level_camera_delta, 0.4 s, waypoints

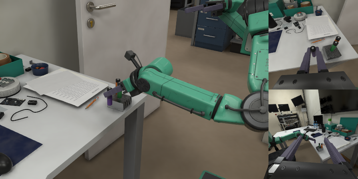R 246 203 1057, -81 7 -59, -56 22 80, 80. L -67 447 819, -65 59 47, 59 0 81, 17. Camera 550, 2 47 88, 100 -4 0

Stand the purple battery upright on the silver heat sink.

R500500500500500500500 L539510554501509499483
